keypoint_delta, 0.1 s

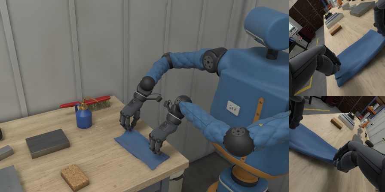R -38 695 1032, 0 100 0, -77 0 -63, 0, tips 17 44 121, 24 58 124, 6 57 123, -13 54 121. L 76 696 879, -3 100 2, 78 1 62, 0, tips 16 -43 122, 24 -54 125, 6 -54 124, -13 -50 121. Camera 742, 2 45 89, 100 -3 0

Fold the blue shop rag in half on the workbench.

R500500500501501500501501500t502510496i499491497m500499500r500500500 L500500501t500500501i500504499m500502501r500499500
